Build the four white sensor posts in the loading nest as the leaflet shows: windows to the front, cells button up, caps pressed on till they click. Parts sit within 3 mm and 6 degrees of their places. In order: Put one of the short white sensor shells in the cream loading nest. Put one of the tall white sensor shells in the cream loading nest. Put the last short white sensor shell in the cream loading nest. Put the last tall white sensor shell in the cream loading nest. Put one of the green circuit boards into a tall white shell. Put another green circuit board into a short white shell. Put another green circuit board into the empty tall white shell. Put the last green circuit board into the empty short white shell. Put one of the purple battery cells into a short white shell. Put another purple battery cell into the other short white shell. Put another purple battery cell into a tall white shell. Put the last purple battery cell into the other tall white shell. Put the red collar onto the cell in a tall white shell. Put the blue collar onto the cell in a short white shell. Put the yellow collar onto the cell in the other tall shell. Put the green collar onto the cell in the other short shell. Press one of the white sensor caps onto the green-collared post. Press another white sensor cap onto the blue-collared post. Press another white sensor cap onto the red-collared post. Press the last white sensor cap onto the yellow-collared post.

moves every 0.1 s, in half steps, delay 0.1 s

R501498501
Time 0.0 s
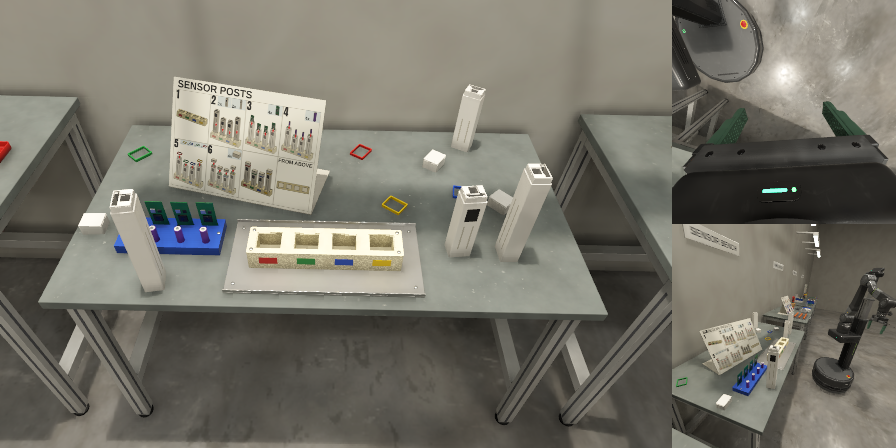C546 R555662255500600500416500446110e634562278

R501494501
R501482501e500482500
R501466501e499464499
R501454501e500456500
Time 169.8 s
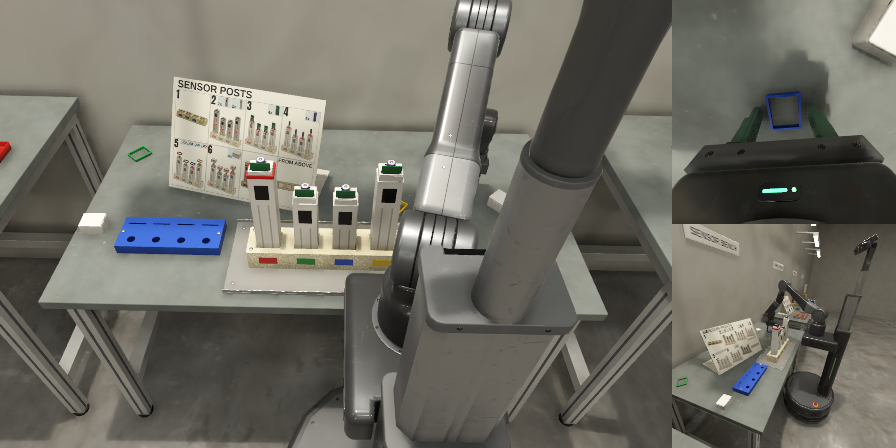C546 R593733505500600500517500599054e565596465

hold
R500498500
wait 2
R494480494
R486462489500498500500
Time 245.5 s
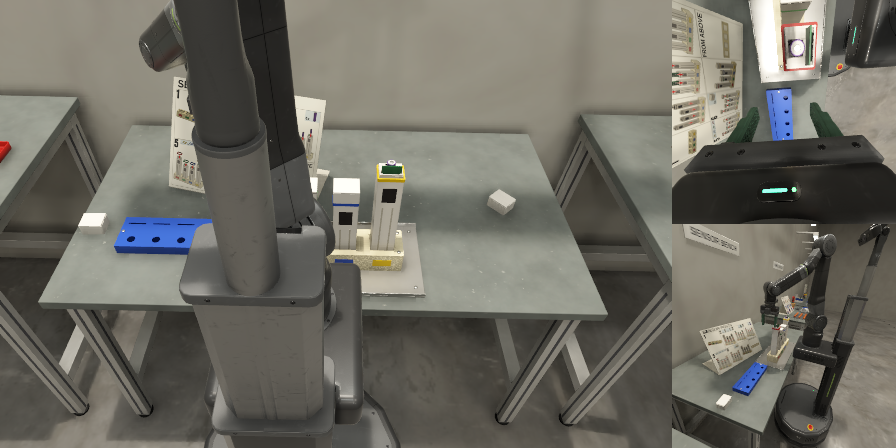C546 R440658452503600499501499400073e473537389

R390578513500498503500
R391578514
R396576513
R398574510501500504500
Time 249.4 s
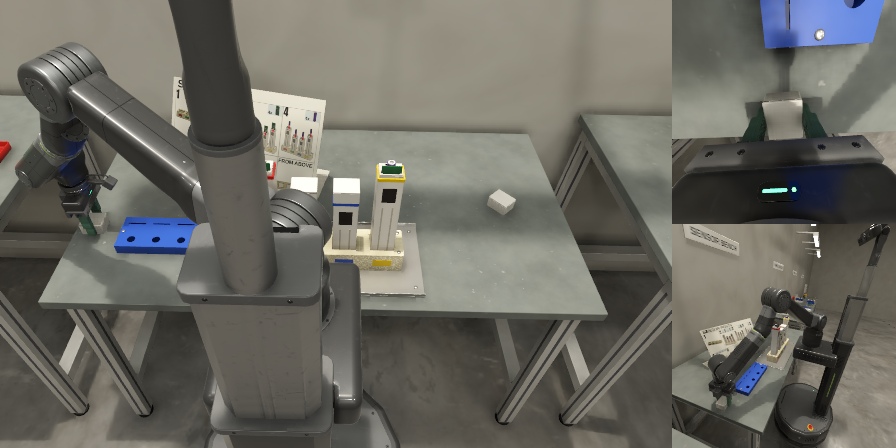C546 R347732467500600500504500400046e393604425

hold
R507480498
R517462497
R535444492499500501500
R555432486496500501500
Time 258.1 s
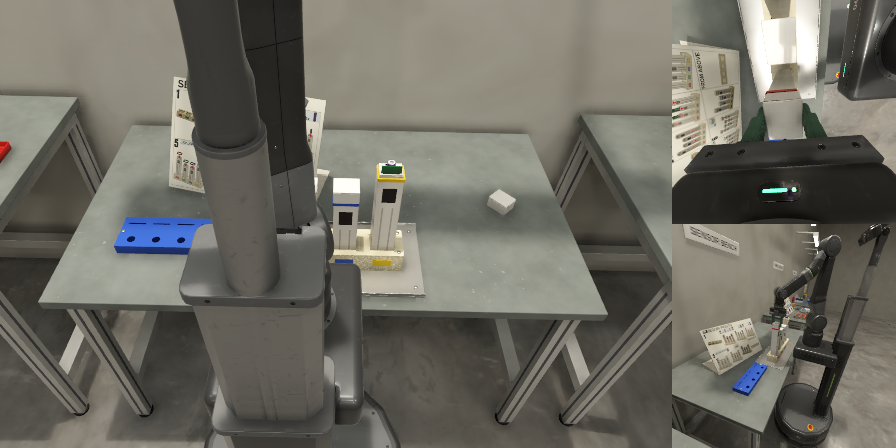C546 R463662444500600501499501400046e480536383

hold
hold
R500520497
R499522499
hold
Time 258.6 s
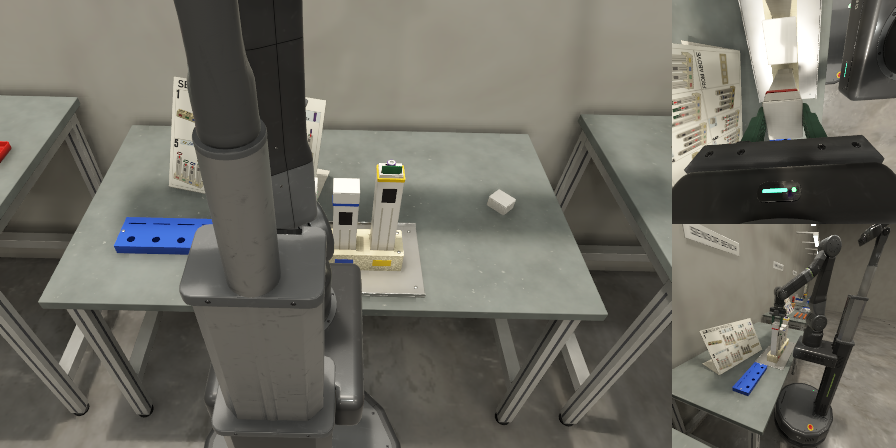C546 R463662445500600502499502400046e480536383

hold
R499520496494500500500
R499514496
R500506497
R500500500489500500500
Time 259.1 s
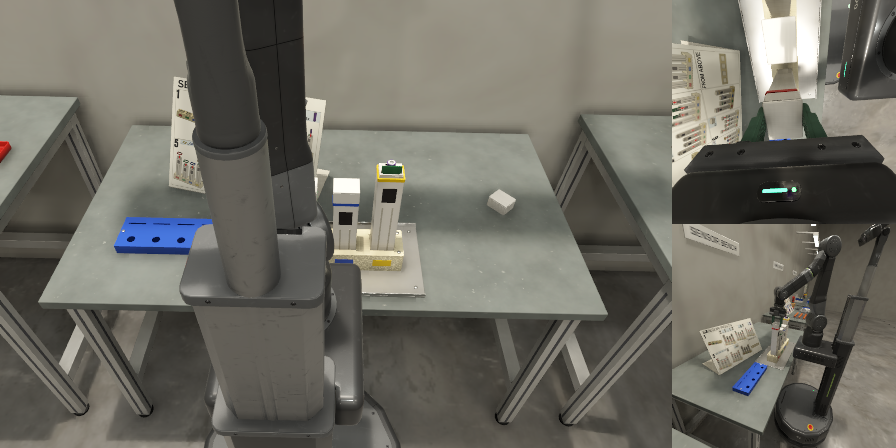C546 R463662444500600501499501400046e480536383

R499494501484500499500
R497490503477500500500
R499488504472498500500
R499492504480498500500
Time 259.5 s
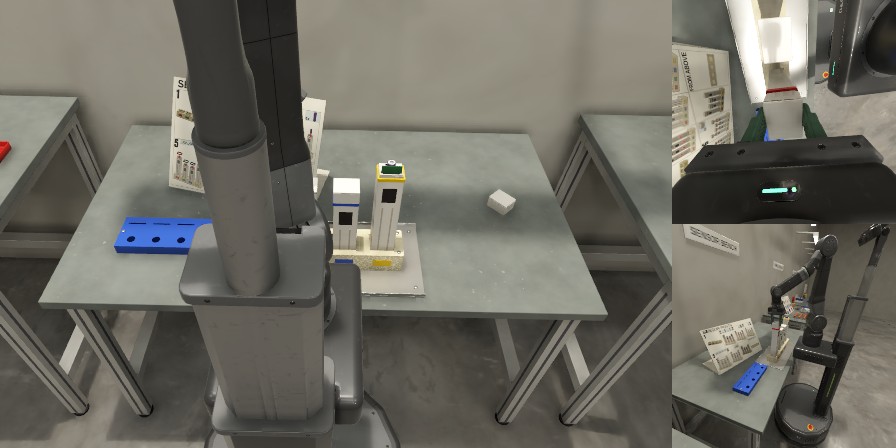C546 R463660445500599487500487401046e478536387

hold
hold
hold
hold
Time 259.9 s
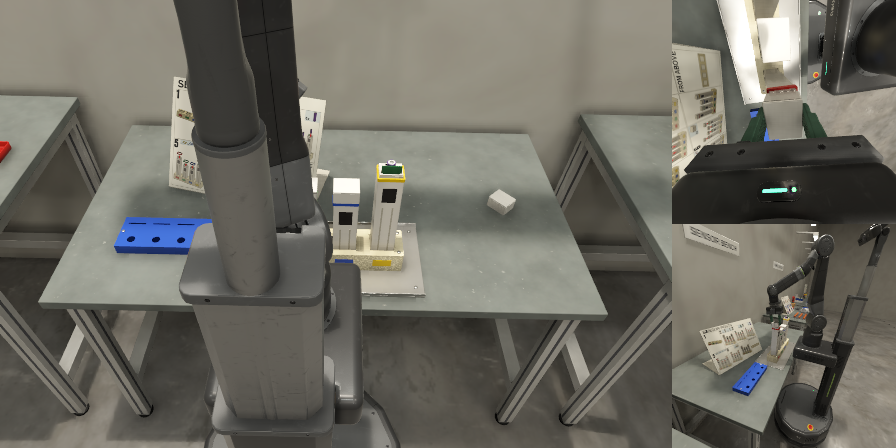C546 R463659445500598481500481402046e476537392

hold
R500502500500500497500
R501504499500500489500
R500504500498498484500
R499504501498498484500
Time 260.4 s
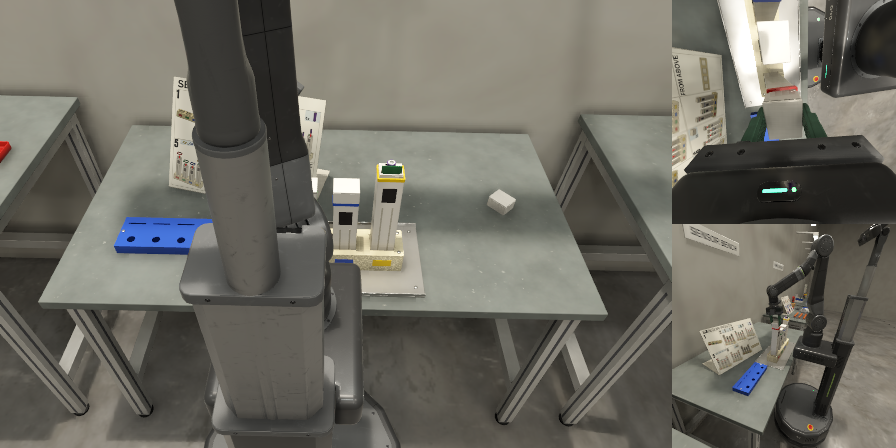C546 R463660445506598481499481402046e475537392

R499502501498498487500
hold
R501500499501500499500
hold
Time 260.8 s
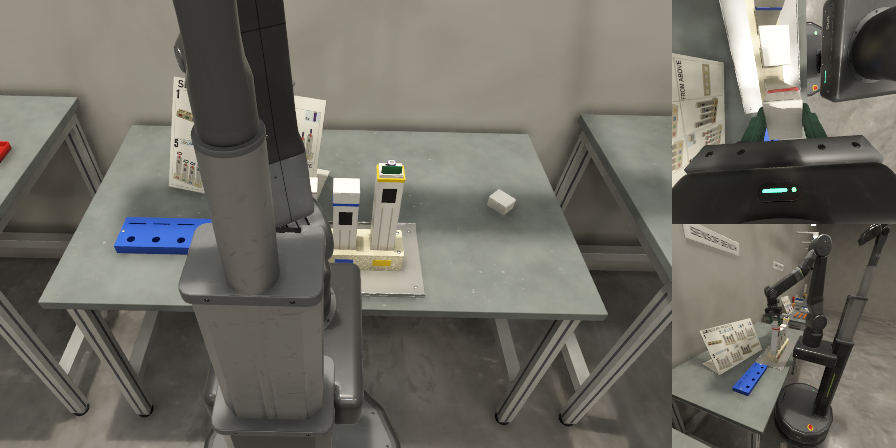C546 R462660445513597480499480402046e473537395

hold
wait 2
R504500496
R508502491
R510502490499500504500
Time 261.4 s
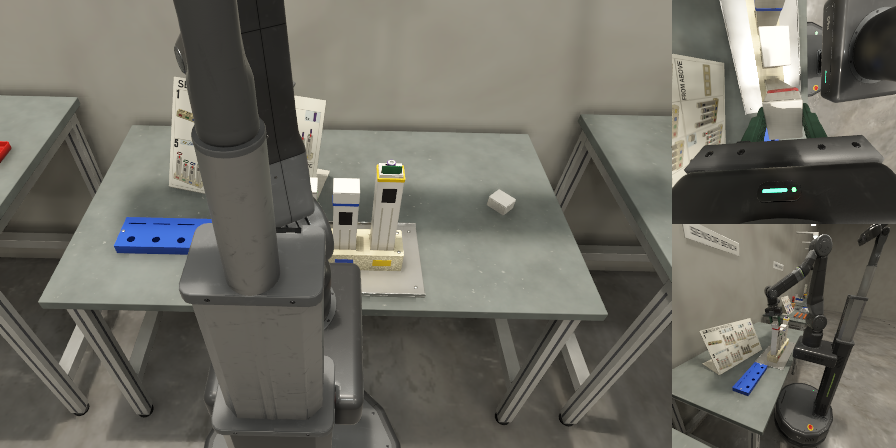C546 R463660445513597481499481402046e473537394

R508506494497500517500
R506508497500502523500
R501508496512504514500
R499506496521504504500
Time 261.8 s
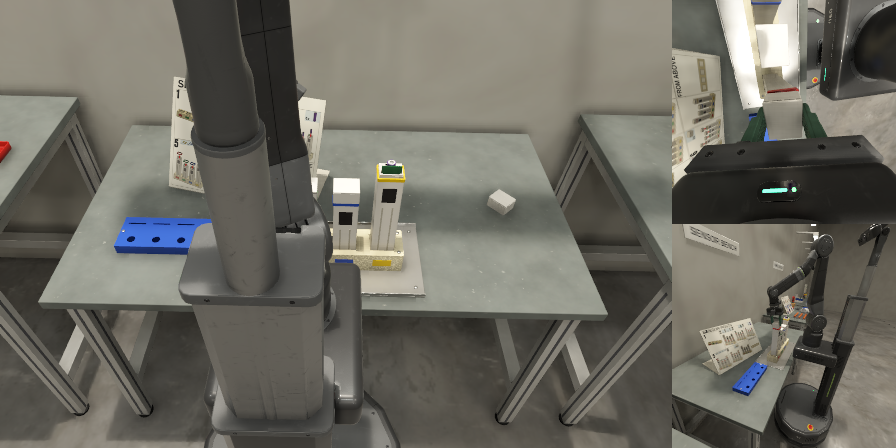C546 R464661444502598481501481402046e476537392

R501500501497500500500
R503500503487498499500
hold
hold
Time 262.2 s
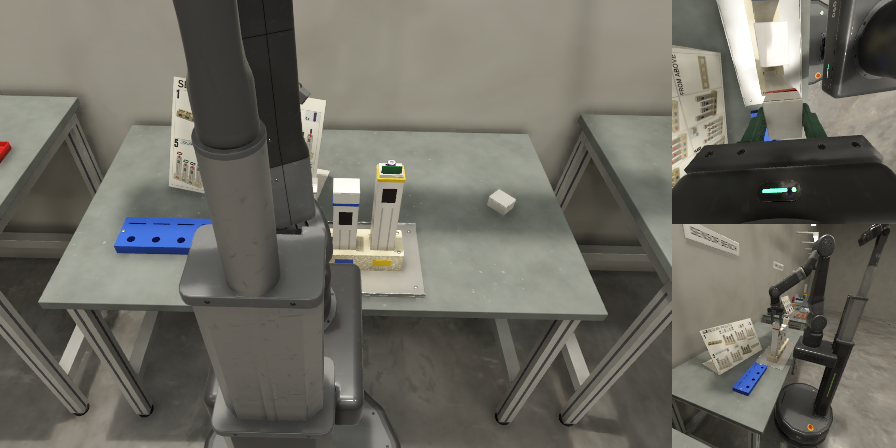C546 R464661444500598483500483402046e476537391

hold
R501500499
hold
R499500499504500499500
R497502497508502500500
